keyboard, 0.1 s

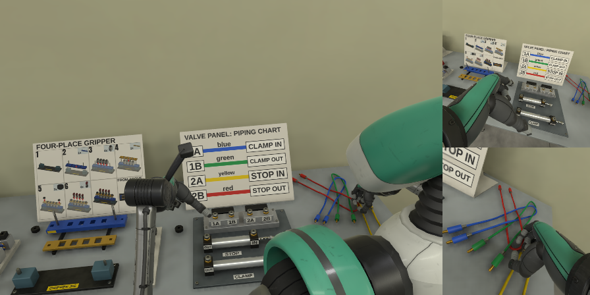R 439 794 1014, -28 96 -2, -10 0 100, 8, tips 17 30 107, 18 63 108, 6 43 74, -10 41 66, -22 39 60. L -96 480 674, 54 76 36, 55 0 -83, 72, tips 15 12 123, 15 -106 124, 6 -44 74, -10 -40 67, -21 -39 60. Base. Camera 1673, -3 45 89, 100 6 0

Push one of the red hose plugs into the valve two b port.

R> f6
